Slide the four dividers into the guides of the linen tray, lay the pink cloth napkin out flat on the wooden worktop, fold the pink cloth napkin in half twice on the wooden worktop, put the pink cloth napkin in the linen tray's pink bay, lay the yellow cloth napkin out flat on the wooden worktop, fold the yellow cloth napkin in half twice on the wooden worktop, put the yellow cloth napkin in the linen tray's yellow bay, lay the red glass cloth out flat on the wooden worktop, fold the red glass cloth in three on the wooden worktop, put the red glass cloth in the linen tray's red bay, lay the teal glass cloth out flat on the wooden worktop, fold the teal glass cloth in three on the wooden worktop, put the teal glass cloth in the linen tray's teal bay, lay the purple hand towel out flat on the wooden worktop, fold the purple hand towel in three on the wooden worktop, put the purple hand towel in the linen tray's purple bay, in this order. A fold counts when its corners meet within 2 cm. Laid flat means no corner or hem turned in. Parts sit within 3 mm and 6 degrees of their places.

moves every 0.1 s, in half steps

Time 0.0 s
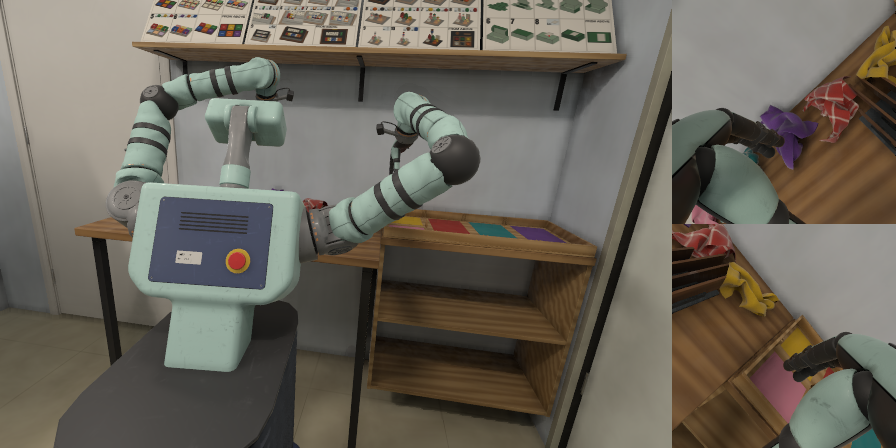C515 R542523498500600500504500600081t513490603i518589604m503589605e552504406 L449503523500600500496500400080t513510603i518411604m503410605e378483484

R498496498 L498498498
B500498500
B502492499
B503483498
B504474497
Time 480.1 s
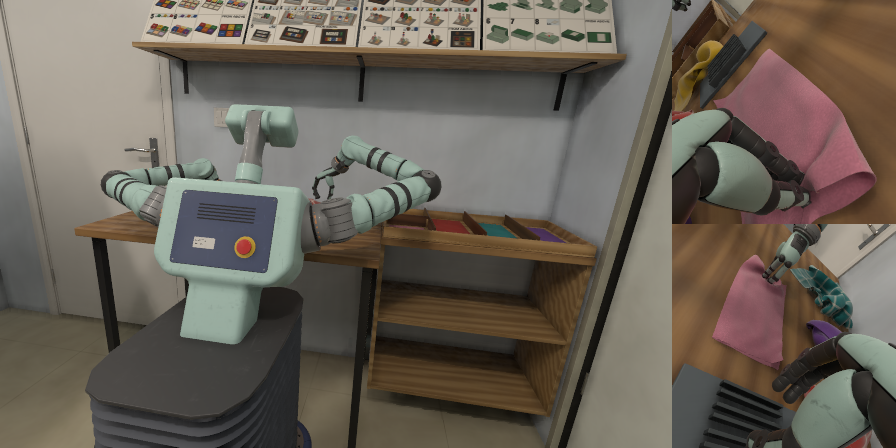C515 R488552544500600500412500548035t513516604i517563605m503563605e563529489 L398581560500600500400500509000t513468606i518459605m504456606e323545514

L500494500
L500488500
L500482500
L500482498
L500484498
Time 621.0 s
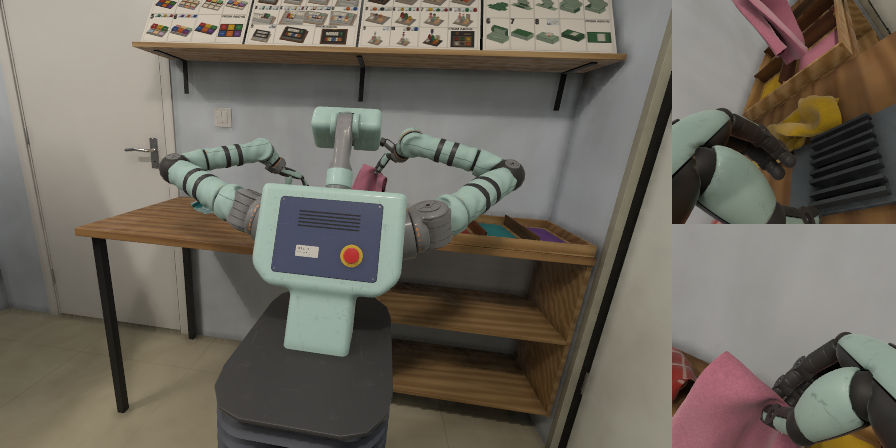C515 R535528553451582529513475596000t514536603i517549605m503548604e617517482 L464553552516599507409517463035t513485604i518437605m503437606e379528499

hold
R514498502 L515492494
R531498506 L531488492502498498500
R543500507 L541488491502498496500
R549500508 L549488490503498494500
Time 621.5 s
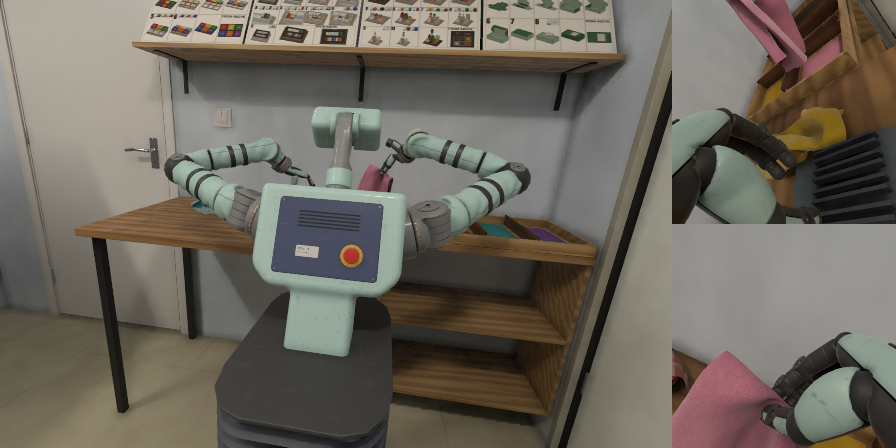C515 R542528554450582528513475596000t514536603i517549605m503548604e620519479 L471552551518598508409519463035t513485604i518437605m503437606e381528502

R554500510 L553488492503498494500
R554498512 L553486492501498494500
R556498513 L555484489503498496500
R556500513 L555484489503496496500
R556500513 L553484488503496494500
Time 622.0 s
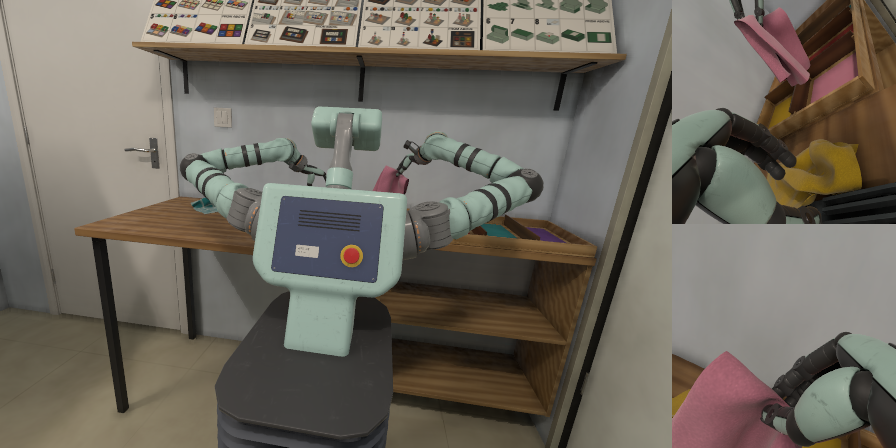C515 R556529558450582528513475596000t514536603i517549605m503548604e625522472 L485549549521597510411524461035t513485604i518437605m503437606e388528512

R556500513 L553484488503498494500
R554500514 L553486490503498494500
R554500514502502500500 L555488491503498494500
R556500513 L555488489501498494500e540492531
R556498513 L553486488501498494500
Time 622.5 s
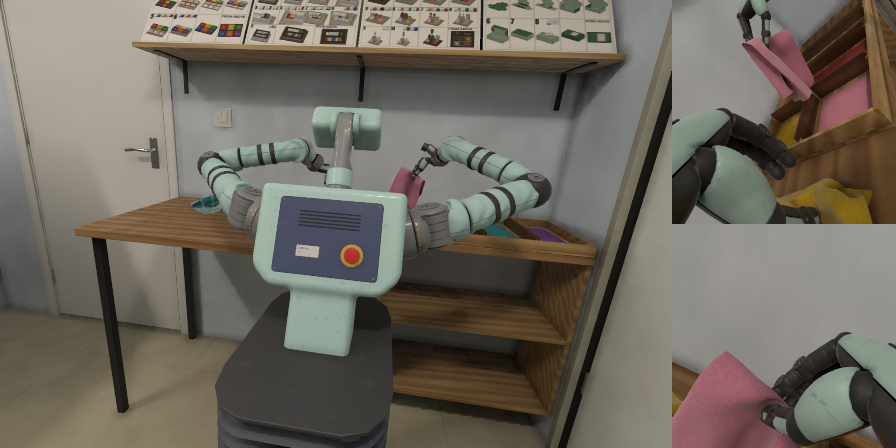C515 R573530563450582529514474596000t514536603i517549605m503548604e627524466 L502545547527596513414530459035t513485604i518437605m503437606e398527520

R552500510 L551486486503498494500
R547502508 L549488486503496494500
R541506507 L541488489503498494500
R531512504 L531490492
R516516502 L518494496502498498500
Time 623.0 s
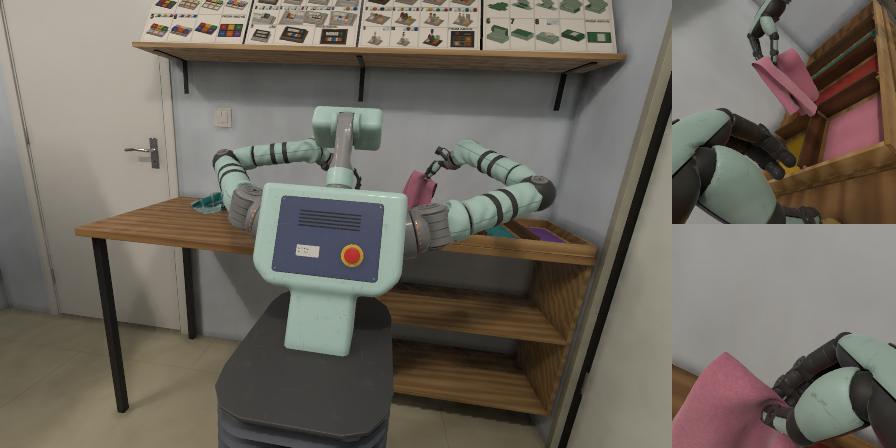C515 R585533565450582529514474596000t514536603i517549605m503548604e628526463 L514543545530594516416534458035t513485604i518437605m503437606e408525526

R508520499 L508496497500498498500
R502522498 L502496496
R498524498
R496520498
R498516498
